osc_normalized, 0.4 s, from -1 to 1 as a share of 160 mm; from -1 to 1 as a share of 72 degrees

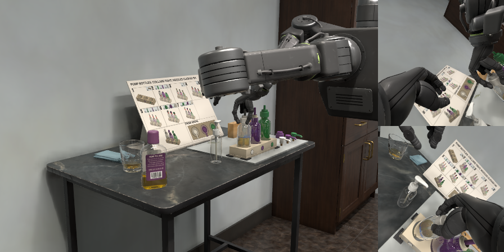R 444 13 135, 1 0 -100, 100 7 1, 22, tips 14 23 104, 20 55 105, 6 60 106, -9 34 53, -18 33 48. L 474 138 222, 48 -43 -77, -57 51 -64, 14, tips 13 -26 105, 17 -53 105, 4 -53 106, -11 -53 102, -23 -55 92. Base. Camera -310 1153 397, 65 -73 -20, -75 -66 -1

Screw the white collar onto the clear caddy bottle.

[-0.002, 0.003, 0.050, 0.001, 0.000, 0.064, 0.38, 0.009, -0.029, 0.001, 0.000, 0.012, 0.000, 0.005, 0.037, 0.007, 0.000, -0.001, -0.010, 0.000, 0.000, 0.000, 0.000, 0.000, 0.000, 0.000, 0.000, 0.000, 0.64, 0.000, 0.000, 0.000, 0.000, 0.000, 0.000, 0.000, 0.000, 0.000, 0.000, 0.000, 0.000, 0.000, 0.000, 0.000, 0.000, 0.000, 0.000]
